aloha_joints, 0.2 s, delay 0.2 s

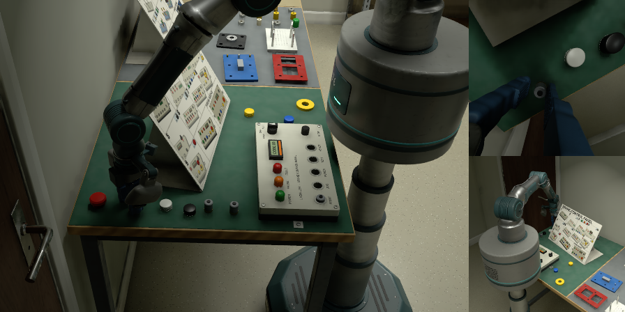R joints -18 83 57 0 40 -16, 680 205 25, 0 0 -100, -56 83 0, 30. Torso joints 463. Base. Camera 568 1084 911, -10 -76 -64, -99 10 4
[-0.307, 1.445, 1.001, -0.005, 0.697, -0.278, 0.34, 0.463, 0.000, 0.000, 0.000]

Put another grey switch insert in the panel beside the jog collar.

[-0.306, 1.446, 1.001, -0.006, 0.696, -0.279, 0.00, 0.463, 0.000, 0.000, 0.000]
